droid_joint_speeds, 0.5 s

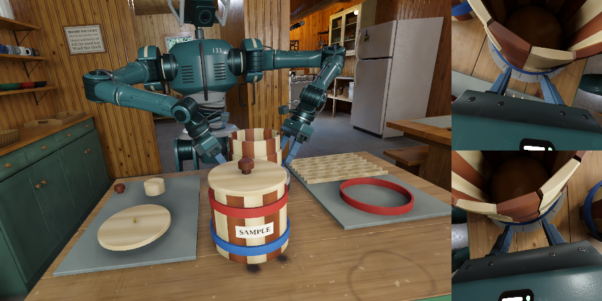R joints 82 22 -101 89 -81 51 142, 457 32 88, -5 48 -88, 99 14 2, 61. L joints 85 66 -108 107 104 -47 -51, 429 225 86, 9 -48 -87, -99 -14 -2, 61. Torso joints 480. Base. Camera 1155 -17 372, -95 7 -32, 10 99 -8

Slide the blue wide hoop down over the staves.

[-0.06, -0.03, -0.02, -0.06, -0.02, -0.04, -0.04, 0.46, -0.07, -0.02, -0.01, -0.04, -0.01, 0.05, -0.04, 0.45, 0.000, 0.000, 0.000, 0.000]
